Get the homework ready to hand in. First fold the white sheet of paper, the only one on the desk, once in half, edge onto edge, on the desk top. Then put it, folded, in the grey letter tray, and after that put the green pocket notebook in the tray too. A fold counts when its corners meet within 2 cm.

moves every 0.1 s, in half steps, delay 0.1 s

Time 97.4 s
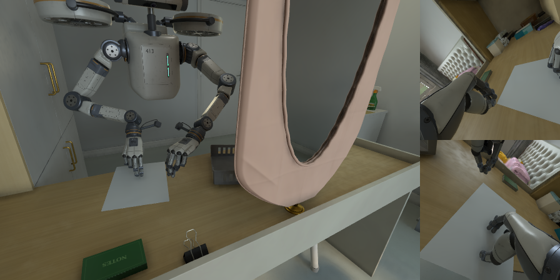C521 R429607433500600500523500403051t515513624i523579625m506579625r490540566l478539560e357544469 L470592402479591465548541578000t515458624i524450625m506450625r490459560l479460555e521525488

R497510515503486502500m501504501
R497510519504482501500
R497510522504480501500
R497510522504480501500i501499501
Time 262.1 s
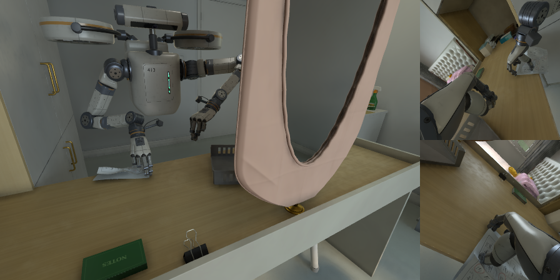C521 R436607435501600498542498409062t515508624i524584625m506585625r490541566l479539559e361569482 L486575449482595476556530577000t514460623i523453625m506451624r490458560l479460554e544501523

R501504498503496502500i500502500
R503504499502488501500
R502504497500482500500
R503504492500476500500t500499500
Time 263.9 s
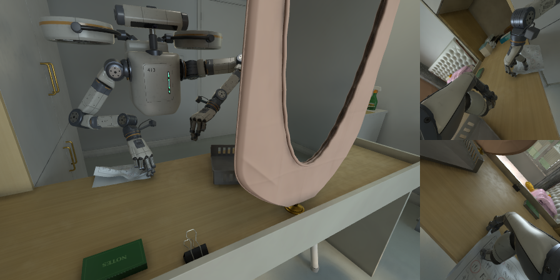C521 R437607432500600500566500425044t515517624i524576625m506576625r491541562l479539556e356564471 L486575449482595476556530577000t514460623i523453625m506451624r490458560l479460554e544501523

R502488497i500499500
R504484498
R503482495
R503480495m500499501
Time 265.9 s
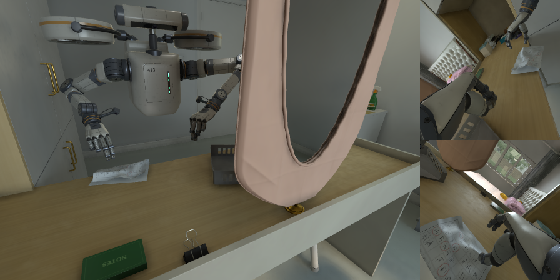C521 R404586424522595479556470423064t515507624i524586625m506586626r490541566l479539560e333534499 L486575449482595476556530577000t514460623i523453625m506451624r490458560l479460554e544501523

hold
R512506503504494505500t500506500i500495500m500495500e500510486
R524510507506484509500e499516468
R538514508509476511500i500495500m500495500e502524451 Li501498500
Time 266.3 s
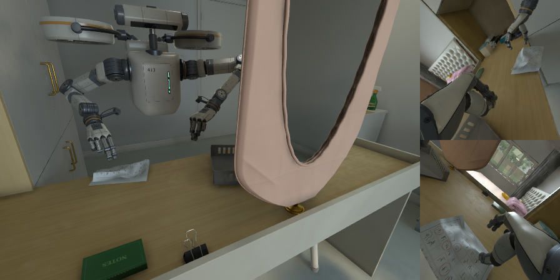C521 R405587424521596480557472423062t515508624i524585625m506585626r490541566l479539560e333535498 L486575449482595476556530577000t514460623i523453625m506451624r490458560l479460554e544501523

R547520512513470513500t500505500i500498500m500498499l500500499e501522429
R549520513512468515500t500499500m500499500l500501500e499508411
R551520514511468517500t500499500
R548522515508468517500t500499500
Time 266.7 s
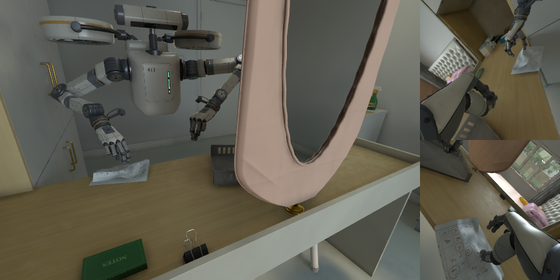C521 R414591427514599492575484435052t515514624i524581625m506581625r490541566l479539559e334539483 L486575449482595476556530577000t514460623i524453625m506451624r490458560l479460554e544501523

R546524514508468517500e527522419
R534530510506476513500l500499500
R520534506501488506500
R508534503502496501500
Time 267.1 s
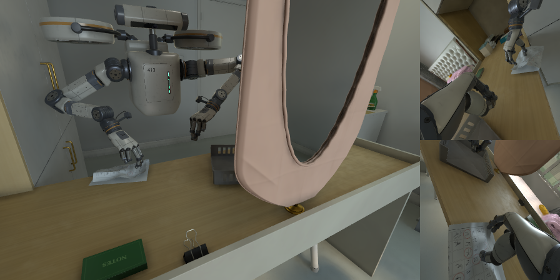C521 R424598430501600499589499454053t515513624i524581625m506581626r490541566l478539560e339543467 L486575449482595476556530577000t514460623i524453625m506451624r490458560l479460554e544501523

R504528501
R503524499500500500500
R500520500
R500520500
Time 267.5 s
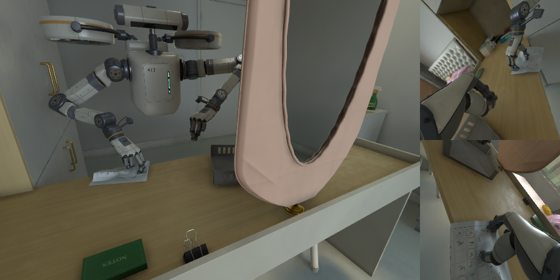C521 R424604430501600500589499455053t515513624i524581625m506581626r490541566l478539560e341547467 L486575449482595476556530577000t514460623i524453625m506451624r490458560l479460554e544501523

R500520500
R500512500502500501500
hold
R496504502500496500500
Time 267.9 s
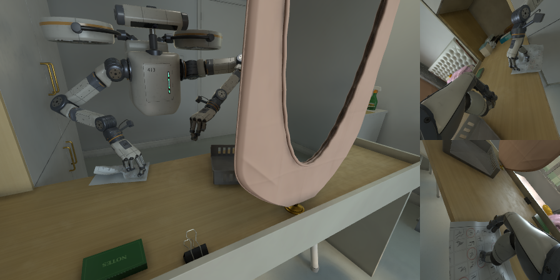C521 R425607430501600500589499454053t514512624i524581625m506581625r490541566l478539560e342549468 L486575449482595476556530577000t514460623i524453625m506451624r490458560l479460554e544501523

R494504501500492500500
R492504502502486501500t501500501m501500500
R492504502501482503500
R494504494502484501500
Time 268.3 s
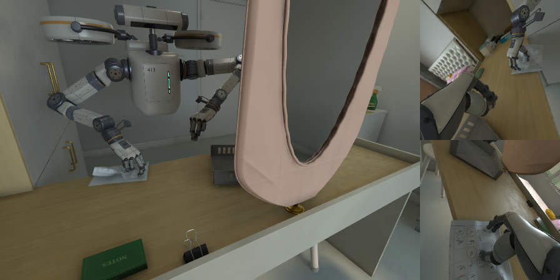C521 R424607430501600500592499460053t515513624i524581625m506581625r490541566l478539560e341546466 L486575449482595476556530577000t514460623i524453625m506451624r490458560l479460554e544502523

R499504487502484501500
R501506481500484500500
R502504479500486500500
R502506479500486500500t498501499
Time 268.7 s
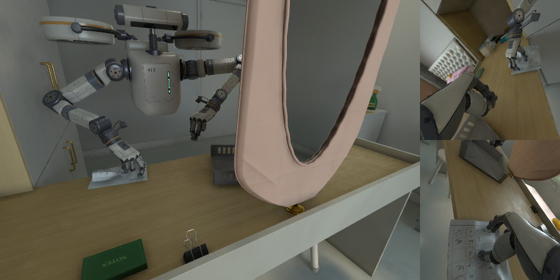C521 R424607428500600500596500472053t517512625i524581625m507580625r490541566l478539560e341543461 L486575449482595476556530577000t514460623i524453625m506451624r490458560l479460554e544501523

R503504481500486500500
R502504487500490500500t497502499m499502501
hold
hold
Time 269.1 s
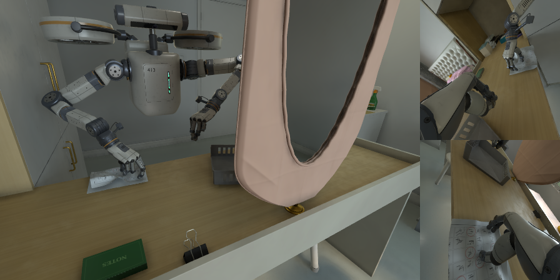C521 R425607424501600500598499481053t515513624i524581625m507580625r490541566l478539560e343544457 L486575449482595476556530577000t514460623i524453625m506451624r490458560l479460554e544502523

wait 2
Rt500502500m500501501
Rt501506500i500497500m500498500r500500499l501500499
Rt501510500i499495500m500496500r500500497l501500497
Rt501512499i499494499m500494499
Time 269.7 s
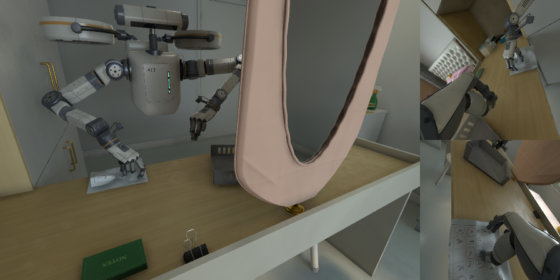C521 R425607424501600500598499481052t514513624i524581625m506580625r490541566l478539560e343543457 L486575449482595476556530577000t514460623i524453625m506451624r490458560l479460554e544501523

Ri500495499r500500497l501501497
Rt500507499r500500497l501501497
Rt500504500i500500501m500495500
Rt500503500m500496500r500500497l500500498
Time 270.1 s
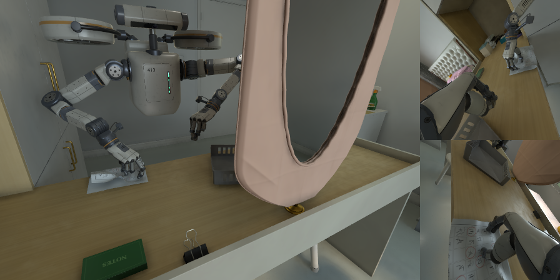C521 R425607424501600500598499481042t515519624i523574625m506578625r490540562l479540556e343543457 L486575449482595476556530577000t514460623i524453625m506451624r490458560l479460554e544501523

Rt500502500r500501498l500501499
Rr500501500l500501500
Rt500502500r500500502l500500502
Rt500501500
R499500502r500500502l500499502
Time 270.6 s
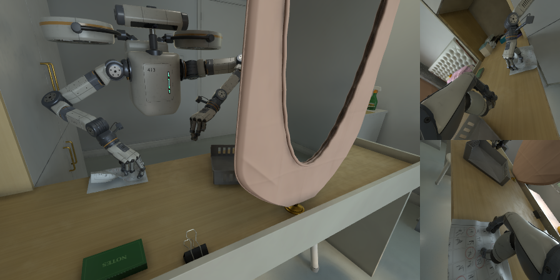C521 R425607424501600500598499481042t515519624i523574626m507578625r490541561l478540555e343544457 L486575449482595476556530577000t514460623i524453625m506451624r490458560l479460554e544501523

R497496501r500500502
R498490499l501500502
R500484500
R500478500r500500501
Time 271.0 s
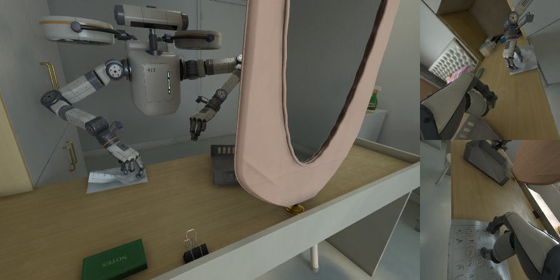C521 R424605424500600500598500481040t515520624i523574626m506575625r490541563l479540557e342543457 L486575449482595476556530577000t514460623i524453625m506451624r490458560l479460554e544501523

R500476500
R500484500t500495500i501504500m500504501r500500502l500500502
hold
Rt500496500
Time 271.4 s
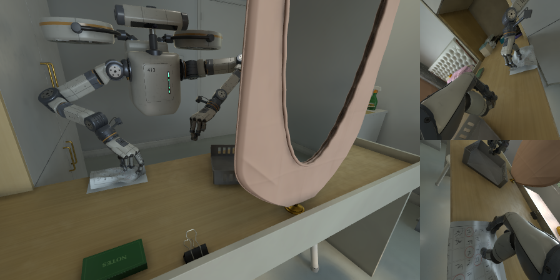C521 R424601424500600500598500481041t515519624i523575626m507575625r490541564l479540558e341540456 L486575449482595476556530577000t514460623i524453625m506451624r490458560l479460554e544501523

Rm500501500l500499500
R500498500 L500498500
R500488500e500488500 L500490500e500488500
R500472500e500472500 L500474500e500472500
R500458500e501460498 L500458500e500458500
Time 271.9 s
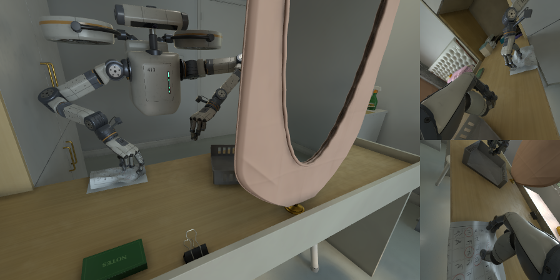C521 R424600424500600500598500481048t515515624i524578626m507579626r490541566l478539559e341539456 L486574449482595476556530577000t514460623i524453625m506451624r490458560l479460554e544500523

R500452500e499454497 L500450500e499450502
R500452500e499454497 L500452500i500498500e500450500
R500456500e500458500 L500456500e500454500
R500460500e500460500 L500460500e500460500
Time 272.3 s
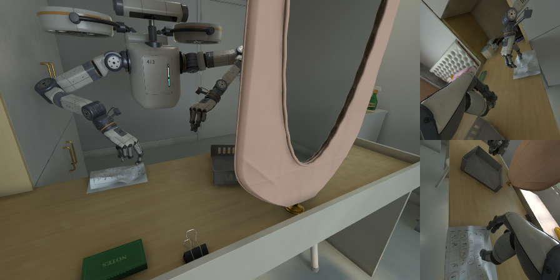C521 R424591424500600500598500481048t515515624i524578626m507579626r490541566l478539559e341529455 L486565449482595476556530577000t514460623i524453625m506451624r490458560l479460554e544490523

R502470501e503466502 L500470500e501470498
Re503482502
hold
hold
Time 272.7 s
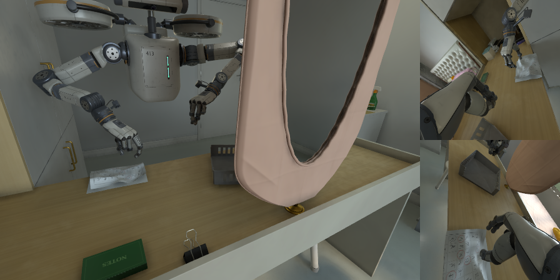C521 R424584425500600500598500481048t515515624i524578626m507579626r490541566l478539559e341522456 L486558449482595476557530577000t514460623i523453625m506451624r490458560l479460554e544484523

hold
Li501497500
R498500499t500504500i500496500m500496500
R493502503499506494500t500505500i499497500m500497500
R486506510498516489500t500504500i500497500m500496500
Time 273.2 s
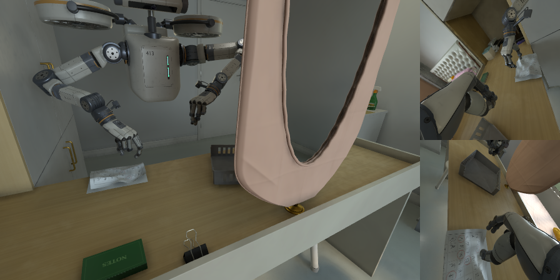C521 R424584424500600500598500481047t515516624i524578626m507578626r490541566l478539559e341523456 L486558449482595476556530577000t514460623i523453625m506451624r490458560l479460554e544484523

R480512516494524484500t500504499i500497499m500498499
R476514518492528480500t500499500i500499500m500499500
R476514522493528478500t500499500e476500573
R476514522491530477500e484522597
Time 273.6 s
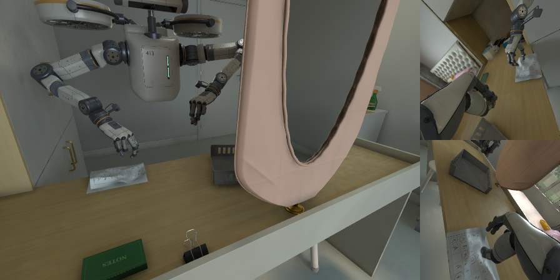C521 R421586427512599495593487466038t515521624i524574625m506574625r490541566l478539559e336517463 L486558449482595476556530577000t514460623i523453625m506451624r490458560l479460554e544484523

R474516521489530481500e494530611
R474516521488530482500
R474516521488530482500
R473516523485530483500
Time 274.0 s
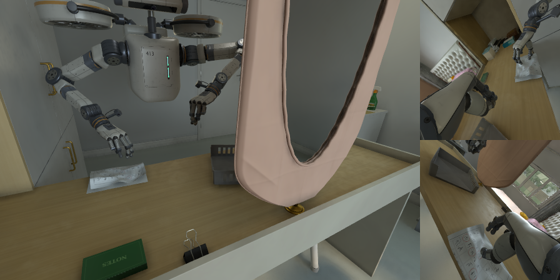C521 R417588431524596485582472450040t515519624i524574626m506574625r490541566l478539559e334522485 L486558449482595476556530577000t514460623i523453625m506451624r490458560l479460554e544484523

R476516522485530483500
R477518523484530485500
R478518522483530486500
R478516522483530486500
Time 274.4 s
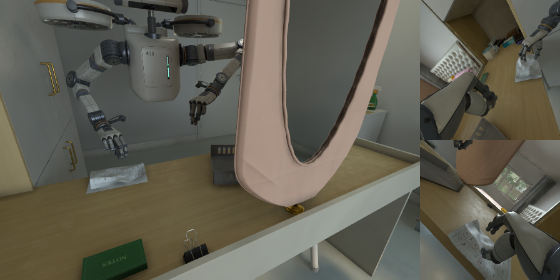C521 R411592435532589468563455437040t515519624i524574626m506574625r490541566l478539559e340525507 L486558449482595476556530577000t514460623i523453625m506451624r490458560l479460554e544484523

R478516522483530486500
R480520520480528487500
R485530516479526488500
R491538506482520491500i500499500m500499500
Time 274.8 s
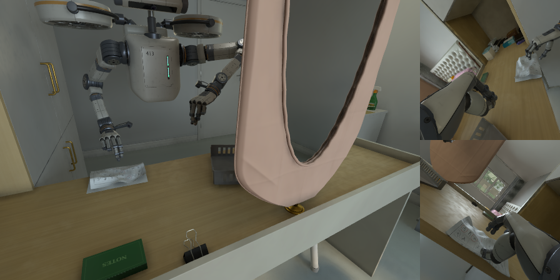C521 R405596440531579446540438432040t515519624i524574626m506574625r490541566l478539559e350528520 L486558449482595476556530577000t514460623i523453625m506451624r490458560l479460554e544484523

R499540494486512493500t500505499i500496499m500497499
R504536486491504496500t500500501i500499500m500499500
R509522479t500501500
R512504479t500499500i500501500
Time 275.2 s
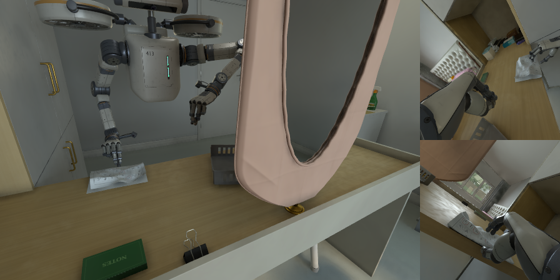C521 R404604439529570435529429437035t515521624i524572625m506572625r490541566l478539559e357537519 L486558449482595476556530577000t514460623i523453625m506451624r490458560l479460554e544484523

R508492484500500500500t500505499i500497499m500497499
R503488488t500500501i500499500m500499500
R503492492t500504500i500498500m500498500
Rt500499500i500500501m500500501
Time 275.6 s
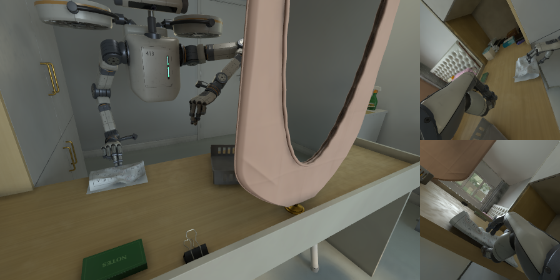C521 R406603435530570435529428437033t515523624i524571625m506571625r490541566l478539559e358539518 L486558449482595476556530577000t514460623i523453625m506451624r490458560l479460554e544484523

hold
Rt500504500i500495500m500495500
Rt500504500i500493499
Rt500504500m500494499
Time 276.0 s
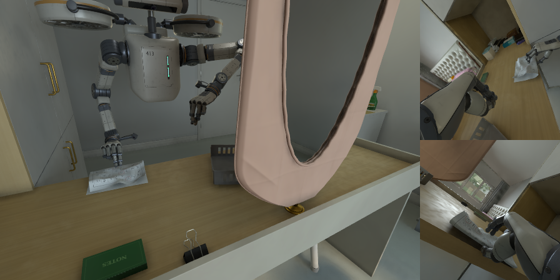C521 R407603434530570435529428437033t515522624i524571626m506571626r490541566l478539559e358539518 L486558449482595476556530577000t514460623i523453625m506451624r490458560l479460554e544484523

Rt500504500i500495500m500495500
Rm500495500
Rt500504500i500496500m500495500
Rt500504500i500495500m500495500
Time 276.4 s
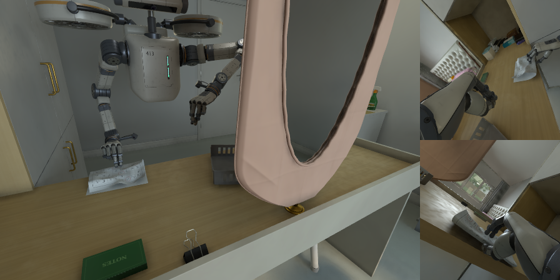C521 R407603434530570435529428437019t515529624i524563625m506563625r490541566l478539559e358539518 L486558449482595476556530577000t514460623i523453625m506451624r490458560l479460554e544484523

Rt500504500i500495500m500495500
Rt500504500i500495500m500495500
Rt500504500i500495500m500495500
Rt500504500i500495500m500495500
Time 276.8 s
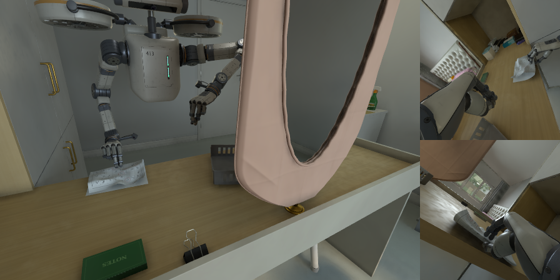C521 R407603434530570435529428437008t515533624i524557625m506556625r490541566l478539559e358539518 L486558449482595476556530577000t514460623i523453625m506451624r490458560l479460554e544484523

Rt500505500i500495500m500495500
Rt500505500i500494500m500494500
Rt500505500i500494499m500494500
Rt500506499
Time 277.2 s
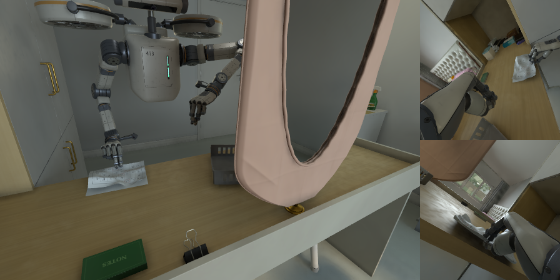C521 R407603434530570435529428437000t515537625i524552626m507551626r490541566l478539559e358539518 L486558449482595476556530577000t514460623i523453625m506451624r490458560l479460554e544484523

Rt500505499m499496498
Rt500511497i498494498m499494496r500500499
Rt501515495i497492497m499492495r500500497l501500497
Rt501516494m499491495
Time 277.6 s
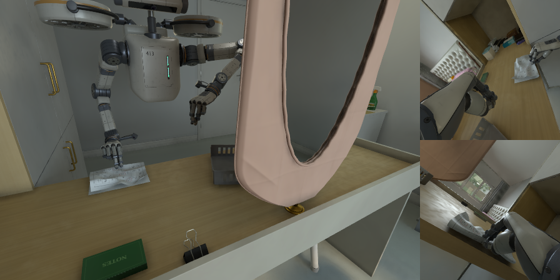C521 R407603434530570435529428437000t515537626i525550626m507550627r490541565l478539559e358539518 L486558449482595476556530577000t514460623i523453625m506451624r490458560l479460554e544484523

Rr500500497
Rt501516495r500500497l501501497
hold
Rr500500497l500501498
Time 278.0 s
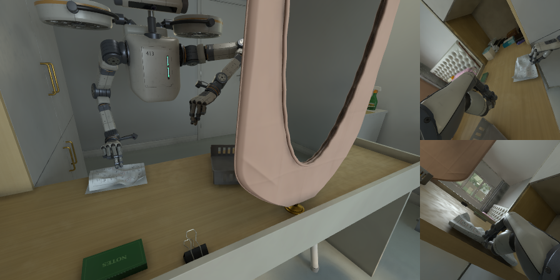C521 R407603434530570435529428437000t516537625i525549625m507549626r490541562l479539556e358539518 L486558449482595476556530577000t514460623i523452625m506451624r490458560l479460554e544484523

Rr500501497l500500498
Rl500500498
Rr500501498l500501498
R498496499502500501500r499501498
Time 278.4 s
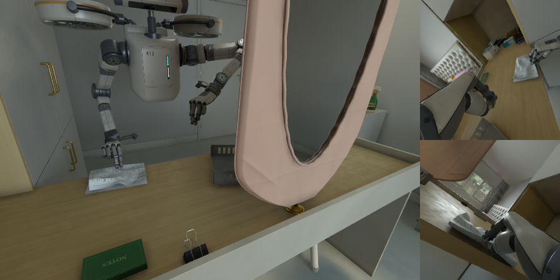C521 R407603434530570435529428437000t516537625i525550626m508550627r490541558l479540553e358539518 L486558449482595476556530577000t514460623i523452625m506451624r490458560l479460554e544484523

R501486496506500502500
R501474491509498504500r500501499l500501499
R502464487513498506500r500501499
R503456485516498508500
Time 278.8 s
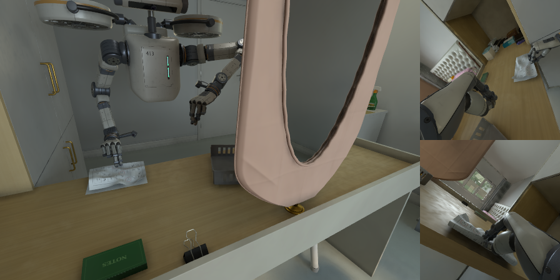C521 R407600434529573438531431434000t516537625i525550626m508550627r490542556l478541551e357537519 L486558449482595476556530577000t514460623i523452625m506451624r490458560l479460554e544484523

R505452482519498508500
R508450477519498508500
R514448471519500510500
R520444463523500513500
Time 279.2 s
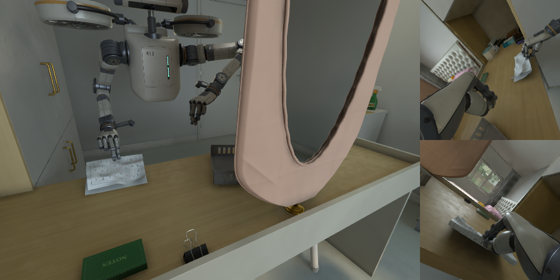C521 R408590430525582449536443426000t516537625i525550626m508550627r490543556l478542551e357533524 L486558449482595476556530577000t514460623i523452625m506451624r490458560l479460554e544484523

R522444459526498512500
R521452461528498512500e541560453
R521462461532498514500e517562420
R518470462531500515500e501558393 Li500498500
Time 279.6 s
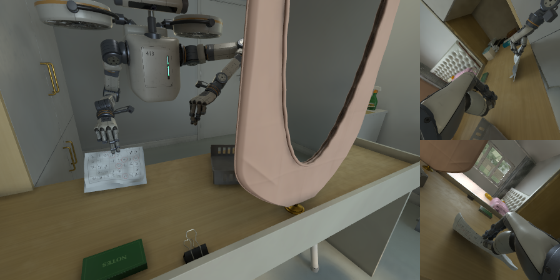C521 R411580423518591463540458418000t516537625i525550626m508550627r490543556l478542551e370544521 L486558449482595476556530577000t514460623i524452625m506451624r490458560l479460554e544484523

R518478466531500515500e496548380
R518482466531500515500e504540371
R516486465531500515500
R513488470527500513500 Li501498500
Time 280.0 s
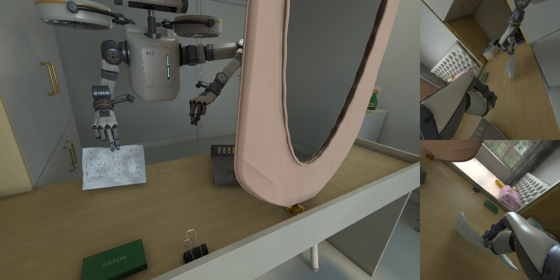C521 R416573415506599487543486411000t516537625i525550626m508550627r490543556l478542551e370555495 L486558449482595476556530577000t514460623i523453625m506451624r490458560l479460554e544484523

R508492484516500508500
hold
R500500500
hold
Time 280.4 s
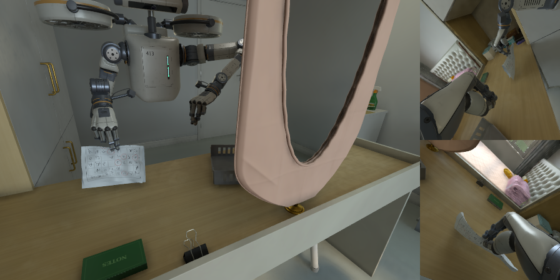C521 R417571411500600500544500410000t516537625i525550626m508550627r490543556l478542551e374557480 L486558449482595476556530577000t514460623i523453625m506451624r490458560l479460554e544484523

hold
hold
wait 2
R502500497507500504500
R503502492514500507500
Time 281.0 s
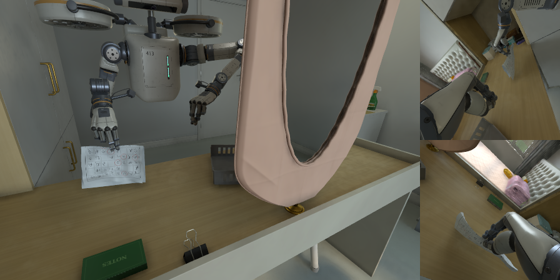C521 R417571411499600501544501410000t516537625i525550626m508550627r490543556l478542551e374557480 L486558449482595476556530577000t514460623i523453625m506451624r490458560l479460554e544484523

R507506486524500511500
R509508482529500514500
R511512476531500515500
R513516473531500515500
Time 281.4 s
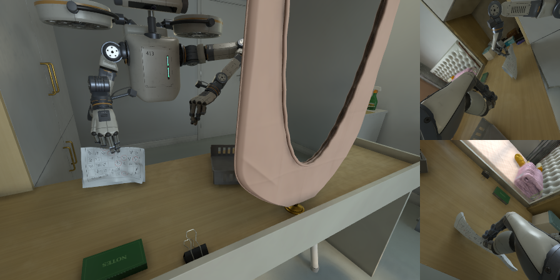C521 R419573408490598519542521412000t516537625i525550626m508550627r490543556l478542551e378556468 L486558449482595476556530577000t514460623i523453625m506451624r490458560l479460554e544484523

R518522466529500514500
R520528458526500512500
R523530455522498510500
R523530455516500508500
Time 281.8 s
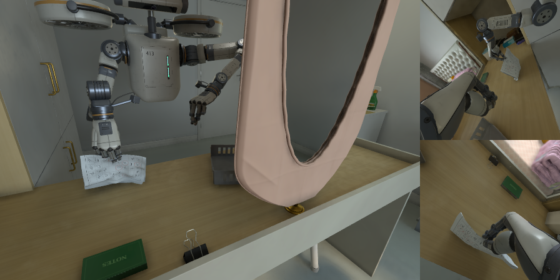C521 R422577402482591538539542418000t516538625i525550626m508550627r490543556l478542551e386552453 L486558449482595476556530577000t514460623i523453625m506451624r490458560l479460554e544484523

R520532458512500508500
R519534460510500507500
R519534464507500504500
R517536468503500502500
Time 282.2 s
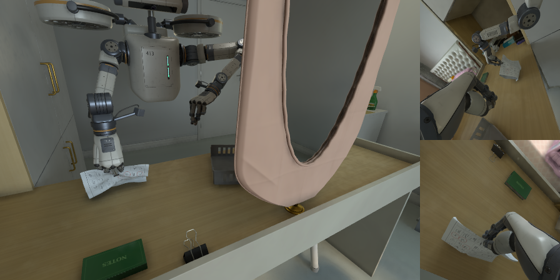C521 R427584392476584549537555425000t516538625i525550626m508550627r490543556l478542551e394546443 L486558449482595476556530577000t514460623i523453625m506451624r490458560l479460554e544484523

R515536469503500502500
R514534471503500502500
R511530476502500501500
R508528481
